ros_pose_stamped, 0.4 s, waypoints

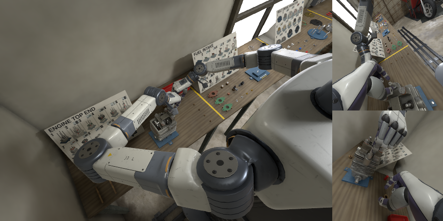R 541 -54 148, -1 24 -97, 27 94 23, 16, tips 23 25 125, 21 67 126, 7 44 74, -10 40 66, -21 39 60. L 451 43 225, 0 1 -100, -15 99 1, 9, tips 15 -29 125, 15 -64 126, 7 -43 74, -10 -40 66, -21 -39 59. Base. Camera 88 344 950, 44 -31 -84, -58 -82 0
right_pose: {position: {x: 0.5414, y: -0.0541, z: 0.1476}, orientation: {x: -0.134, y: -0.984, z: -0.119, w: 0.022}}
right_gripper: {position: 0.0159}
right_thumb: {thumb_x: 0.0232, thumb_y: 0.0248, thumb_z: 0.1250}
right_index: {index_x: 0.0205, index_y: 0.0674, index_z: 0.1259}
right_middle: {middle_x: 0.0066, middle_y: 0.0440, middle_z: 0.0743}
right_ring: {ring_x: -0.0100, ring_y: 0.0402, ring_z: 0.0659}
right_little: {little_x: -0.0213, little_y: 0.0387, little_z: 0.0597}
left_pose: {position: {x: 0.4509, y: 0.0426, z: 0.2249}, orientation: {x: 0.074, y: -0.997, z: -0.004, w: 0.001}}
left_gripper: {position: 0.0095}
left_thumb: {thumb_x: 0.0145, thumb_y: -0.0294, thumb_z: 0.1247}
left_index: {index_x: 0.0153, index_y: -0.0645, index_z: 0.1256}
left_middle: {middle_x: 0.0068, middle_y: -0.0433, middle_z: 0.0742}
left_ring: {ring_x: -0.0096, ring_y: -0.0400, ring_z: 0.0660}
left_little: {little_x: -0.0211, little_y: -0.0390, little_z: 0.0595}
base: {forward: 0.0000, left: 0.0000, turn_left: 0.000}

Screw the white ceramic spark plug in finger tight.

right_pose: {position: {x: 0.5415, y: -0.0548, z: 0.1468}, orientation: {x: -0.134, y: -0.984, z: -0.118, w: 0.022}}
right_gripper: {position: 0.0155}
right_thumb: {thumb_x: 0.0231, thumb_y: 0.0250, thumb_z: 0.1250}
right_middle: {middle_x: 0.0065, middle_y: 0.0440, middle_z: 0.0744}
right_ring: {ring_x: -0.0102, ring_y: 0.0399, ring_z: 0.0652}
right_little: {little_x: -0.0208, little_y: 0.0387, little_z: 0.0597}
left_pose: {position: {x: 0.4508, y: 0.0428, z: 0.2234}, orientation: {x: 0.451, y: -0.893, z: 0.000, w: 0.000}}
left_gripper: {position: 0.0097}
left_thumb: {thumb_x: 0.0150, thumb_y: -0.0294, thumb_z: 0.1247}
left_index: {index_x: 0.0153, index_y: -0.0651, index_z: 0.1252}
left_middle: {middle_x: 0.0065, middle_y: -0.0433, middle_z: 0.0733}
left_ring: {ring_x: -0.0097, ring_y: -0.0403, ring_z: 0.0654}
left_little: {little_x: -0.0207, little_y: -0.0390, little_z: 0.0595}
base: {forward: 0.0000, left: 0.0001, turn_left: 0.000}
